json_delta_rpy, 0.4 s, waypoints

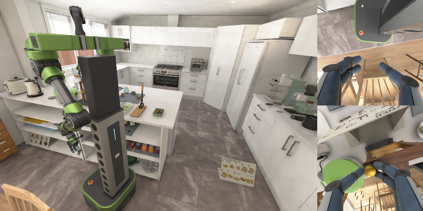R 757 -361 1225, 0 0 -100, -100 -3 0, 20, tips 0 -21 144, 12 16 146, -12 15 146. L 37 219 840, 0 0 -100, -100 0 0, 40, tips 0 29 145, 12 -28 146, -12 -28 146. Base. Camera -915 584 1675, 44 -78 -44, -86 -51 4

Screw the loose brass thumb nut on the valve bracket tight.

{"right": {"position": {"x": 0.3, "y": -1.3, "z": -2.3}, "rotation": {"roll": -0.2, "pitch": 0.2, "yaw": 50.8}, "grip": 0.21, "thumb": {"thumb_x": 0.0, "thumb_y": -1.9, "thumb_z": 0.0}, "index": {"index_x": 0.0, "index_y": 4.4, "index_z": 0.0}, "middle": {"middle_x": 0.0, "middle_y": 4.1, "middle_z": 0.0}}, "left": {"position": {"x": 0.2, "y": -0.4, "z": 0.1}, "grip": 0.32, "thumb": {"thumb_x": 0.0, "thumb_y": 0.2, "thumb_z": 0.0}, "index": {"index_x": 0.0, "index_y": 0.6, "index_z": 0.1}, "middle": {"middle_x": 0.0, "middle_y": 0.6, "middle_z": 0.1}}, "base": {"forward": 0.1, "left": 0.0, "turn_left": 0.0}}
